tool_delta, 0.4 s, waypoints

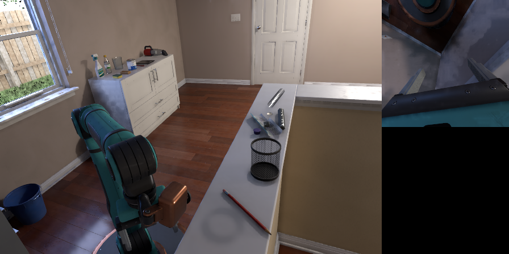R -147 497 398, 0 100 0, 93 0 36, 105. Camera 1605, -5 47 88, 99 11 0

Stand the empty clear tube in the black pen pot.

R517528416493496479495
